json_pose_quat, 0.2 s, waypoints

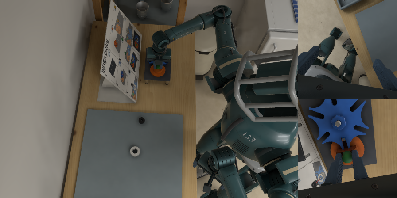R 231 -491 97, 0 0 -100, -92 39 0, 20. L 273 117 289, 0 0 -100, 50 -87 0, 110. Base. Camera 606 316 1460, -18 -42 -89, -94 34 3
{"right": {"position": [0.231, -0.491, 0.097], "rotation": [0.001, 0.553, -0.834, 0.000], "gripper": 0.020}, "left": {"position": [0.273, 0.117, 0.289], "rotation": [0.001, 0.966, 0.259, -0.002], "gripper": 0.110}, "base": [0.000, 0.000, 0.000]}

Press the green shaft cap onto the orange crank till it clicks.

{"right": {"position": [0.231, -0.491, 0.098], "gripper": 0.017}}
